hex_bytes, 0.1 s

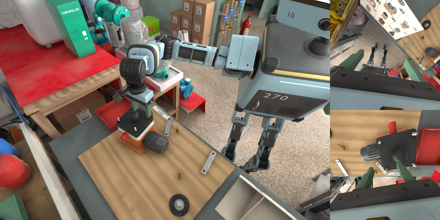R -116 537 485, 1 100 0, -83 1 56, 62. L 414 293 242, 0 100 0, -96 0 28, 110. Base. Camera 772, -3 74 67, 100 3 0

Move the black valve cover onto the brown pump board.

8258A782E8008008006F3800800800800800800000800800800
